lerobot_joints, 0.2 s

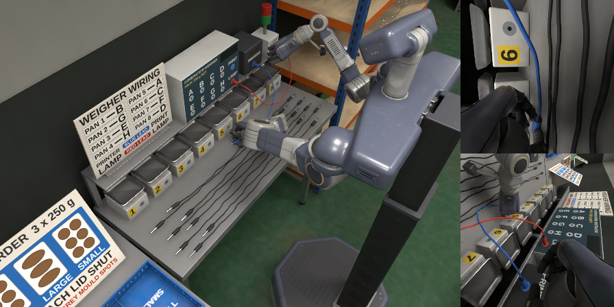R joints 46 55 -31 84 69 -90 -100, 595 -299 278, 71 -7 -70, 0 100 -10, 9, tips 18 30 106, 18 64 108, 6 43 74, -10 40 66, -21 39 60. L joints -18 68 -116 46 28 -70 59, 585 -31 2, 31 64 -71, -90 43 -1, 3, tips 17 -34 107, 18 -60 108, 6 -43 74, -10 -40 66, -21 -39 59. Torso joints 589. Base. Camera -145 917 1236, 42 -53 -74, -79 -62 -1
{"right_j1.pos": 46.3, "right_j2.pos": 54.9, "right_j3.pos": -31.0, "right_j4.pos": 83.7, "right_j5.pos": 69.3, "right_j6.pos": -89.5, "right_j7.pos": -99.7, "right_grip.pos": 9, "right_thumb_x.pos": 18.1, "right_thumb_y.pos": 30.2, "right_thumb_z.pos": 106.2, "right_index_x.pos": 17.5, "right_index_y.pos": 64.2, "right_index_z.pos": 108.0, "right_middle_x.pos": 6.5, "right_middle_y.pos": 43.4, "right_middle_z.pos": 74.1, "right_ring_x.pos": -10.3, "right_ring_y.pos": 40.0, "right_ring_z.pos": 66.1, "right_little_x.pos": -21.2, "right_little_y.pos": 38.9, "right_little_z.pos": 59.7, "left_j1.pos": -18.2, "left_j2.pos": 67.9, "left_j3.pos": -115.9, "left_j4.pos": 46.4, "left_j5.pos": 28.4, "left_j6.pos": -69.7, "left_j7.pos": 59.0, "left_grip.pos": 3, "left_thumb_x.pos": 16.6, "left_thumb_y.pos": -33.5, "left_thumb_z.pos": 106.5, "left_index_x.pos": 18.1, "left_index_y.pos": -59.9, "left_index_z.pos": 107.6, "left_middle_x.pos": 6.4, "left_middle_y.pos": -43.2, "left_middle_z.pos": 73.6, "left_ring_x.pos": -9.8, "left_ring_y.pos": -40.4, "left_ring_z.pos": 65.8, "left_little_x.pos": -21.2, "left_little_y.pos": -39.4, "left_little_z.pos": 59.3, "t1.pos": 589.3, "forward.pos": 0.0, "left.pos": 0.0, "turn_left.pos": 0.0}

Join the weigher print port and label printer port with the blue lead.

{"right_j1.pos": 46.3, "right_j2.pos": 55.0, "right_j3.pos": -31.0, "right_j4.pos": 83.7, "right_j5.pos": 69.3, "right_j6.pos": -89.6, "right_j7.pos": -99.6, "right_grip.pos": 9, "right_thumb_x.pos": 18.4, "right_thumb_y.pos": 30.0, "right_thumb_z.pos": 106.0, "right_index_x.pos": 17.6, "right_index_y.pos": 63.3, "right_index_z.pos": 107.3, "right_middle_x.pos": 6.4, "right_middle_y.pos": 43.5, "right_middle_z.pos": 74.4, "right_ring_x.pos": -10.3, "right_ring_y.pos": 39.9, "right_ring_z.pos": 66.1, "right_little_x.pos": -21.5, "right_little_y.pos": 38.9, "right_little_z.pos": 59.7, "left_j1.pos": -17.3, "left_j2.pos": 68.5, "left_j3.pos": -115.7, "left_j4.pos": 48.3, "left_j5.pos": 28.7, "left_j6.pos": -70.8, "left_j7.pos": 58.4, "left_grip.pos": 0, "left_thumb_x.pos": 17.6, "left_thumb_y.pos": -36.5, "left_thumb_z.pos": 104.5, "left_index_x.pos": 19.1, "left_index_y.pos": -55.9, "left_index_z.pos": 105.6, "left_middle_x.pos": 6.4, "left_middle_y.pos": -43.3, "left_middle_z.pos": 73.9, "left_ring_x.pos": -9.8, "left_ring_y.pos": -40.4, "left_ring_z.pos": 64.8, "left_little_x.pos": -21.0, "left_little_y.pos": -39.4, "left_little_z.pos": 59.6, "t1.pos": 589.0, "forward.pos": 0.1, "left.pos": 0.0, "turn_left.pos": 0.0}
